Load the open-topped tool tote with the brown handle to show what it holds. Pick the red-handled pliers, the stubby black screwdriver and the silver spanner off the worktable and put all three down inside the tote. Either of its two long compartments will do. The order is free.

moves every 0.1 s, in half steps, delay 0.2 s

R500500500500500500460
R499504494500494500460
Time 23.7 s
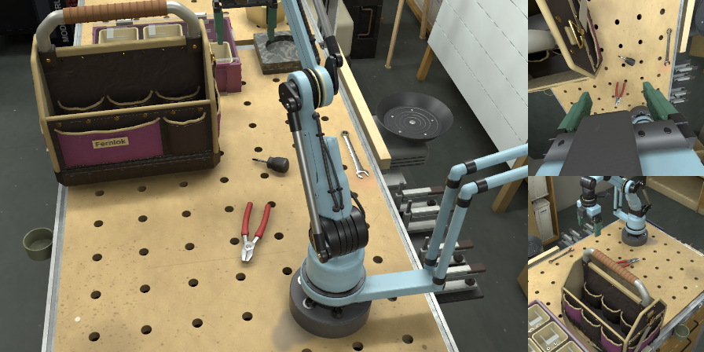C543 R491673535500600500599500516094

R500514485500482500460
R500526470498466501500
R500538454497450499500
R500546445497440499465
R500552439497434499500
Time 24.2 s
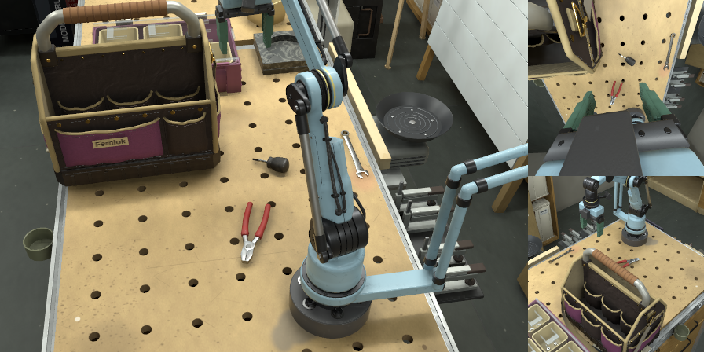C543 R491677531500600499595500532074

R500552439497432499500
R499552437498430496500
R500552439498432496500
R500552439497432497500
R500552439497432497500
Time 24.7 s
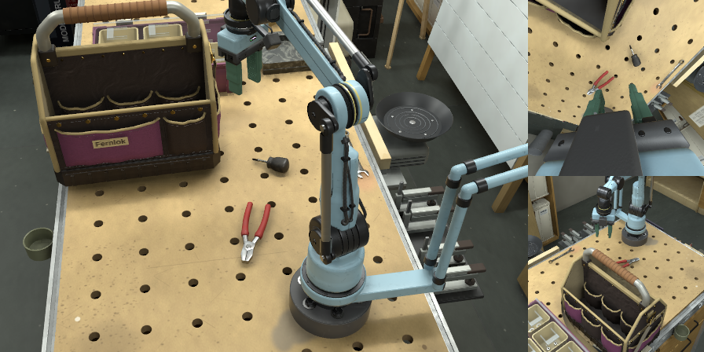C543 R491691515502600499560499580046

R500552439499430498500
R502554438499430498500
R500552439499430498500
R500552439498432496500
R501552441500432496500
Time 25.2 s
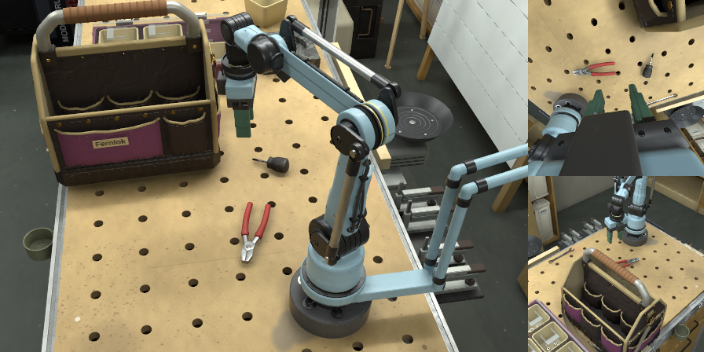C543 R491705499505600500502500600046

R501552441501432497500
R498554440499430498500
R498554440499430498500
R498552440501432497500
R499554442502432499500
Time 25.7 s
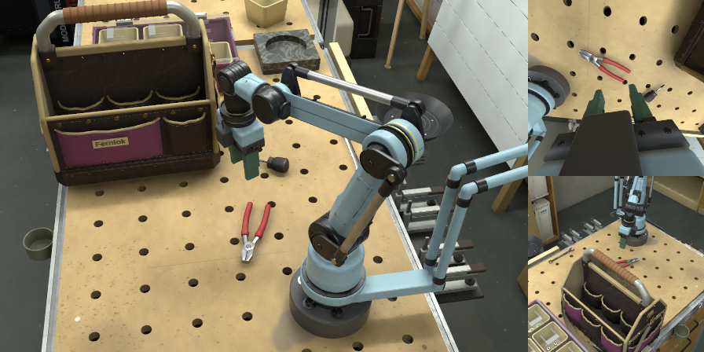C543 R491719484506600504443500582046

R498556440502430499500
R499564442502434499500
R498574444502438499500
R500572459500454500500
R499556478498476501500
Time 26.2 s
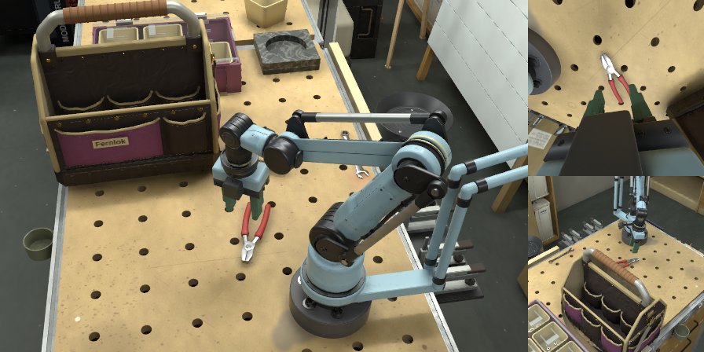C543 R491734469504599510406500535046

R499536492498492501500
R499516498500498500500
hold
hold
R504514498
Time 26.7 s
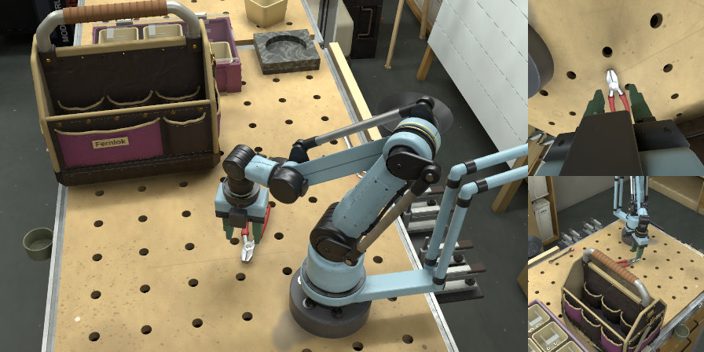C543 R491745464502599511402500519046

R507528497500498500500
R507540497
R506542498500498500500
R504538498
R502530499
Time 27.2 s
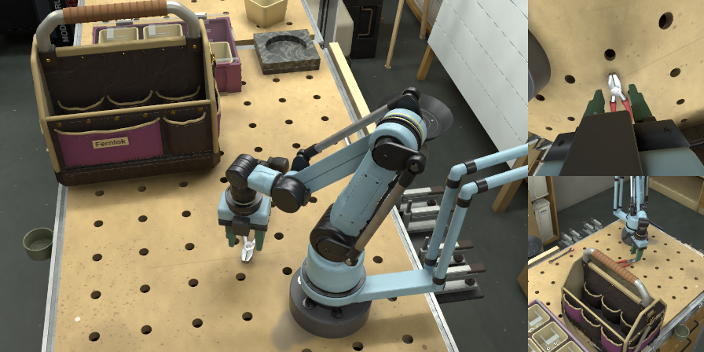C543 R492751464502599511402500518046

R502524499
R502520499
hold
R500504500
hold
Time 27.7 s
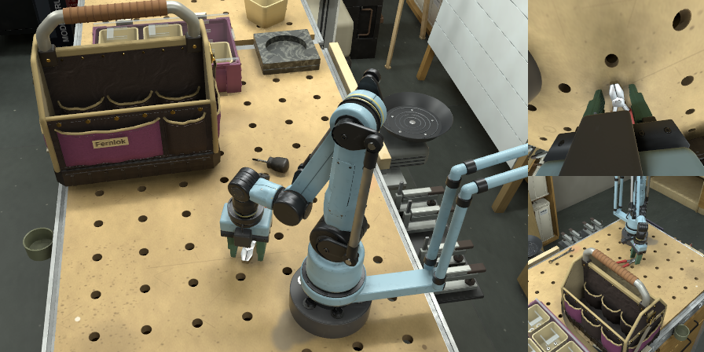C543 R493758464502599511401500517046

hold
R500500500499498498460
R500500500499498498460
R500500500500500500460
hold
R500500500500500500468
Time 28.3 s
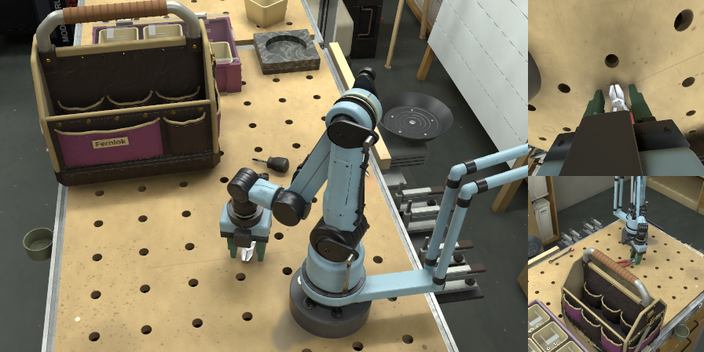C543 R493758464502599510401501516046

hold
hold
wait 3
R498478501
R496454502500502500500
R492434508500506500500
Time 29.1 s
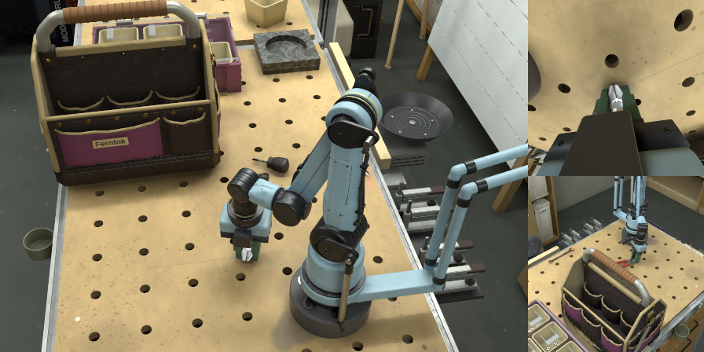C543 R493758464502599510401500517024

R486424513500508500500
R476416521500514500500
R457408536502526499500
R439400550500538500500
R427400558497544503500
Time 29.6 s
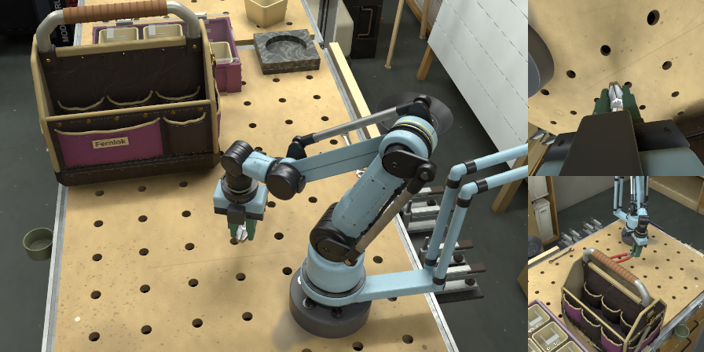C543 R490742466503600509403501523024

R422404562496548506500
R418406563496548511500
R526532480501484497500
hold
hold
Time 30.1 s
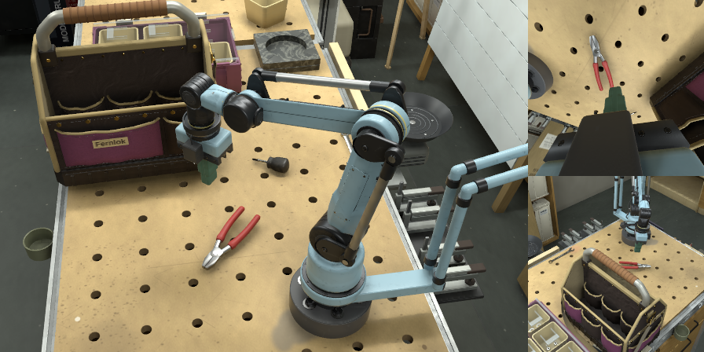C543 R472716480503600506418499557000

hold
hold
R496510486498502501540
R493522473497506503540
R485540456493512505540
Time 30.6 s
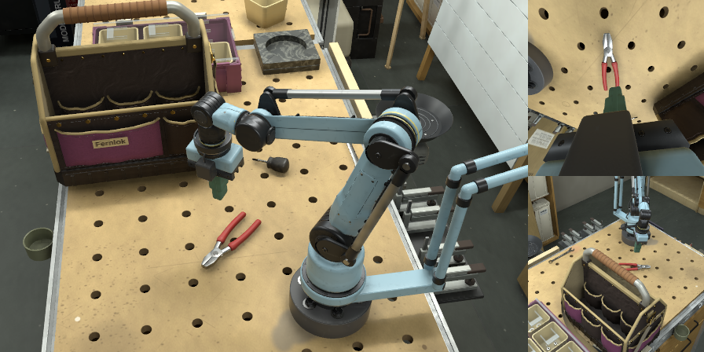C543 R479725475504600507410501544000

R481552445492516506540
R482564443492514506528
R487566454493510505500
R491558473494506502500
R495542489498504501500
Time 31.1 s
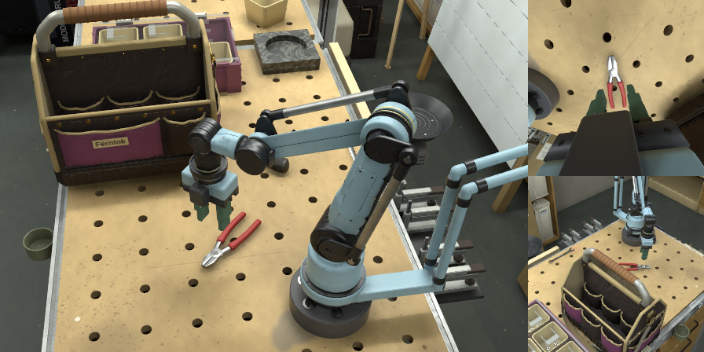C543 R476736464501600502415500553046

R498520496
hold
R500500500
hold
hold
